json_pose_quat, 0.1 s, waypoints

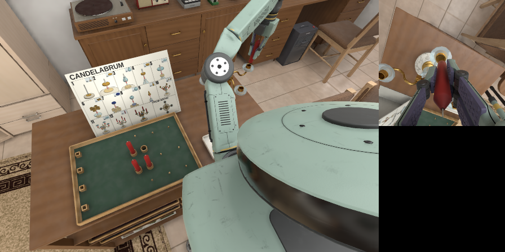R 704 -314 259, -2 4 -100, -84 -54 -1, 17. Base. Camera 112 205 763, 52 -19 -83, -33 -94 2
{"arm": {"position": [0.704, -0.314, 0.259], "rotation": [0.014, -0.877, 0.480, 0.016], "gripper": 0.017}, "base": [0.000, 0.000, 0.000]}

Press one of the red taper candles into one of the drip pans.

{"arm": {"position": [0.708, -0.315, 0.246], "rotation": [0.014, -0.877, 0.480, 0.011], "gripper": 0.012}}
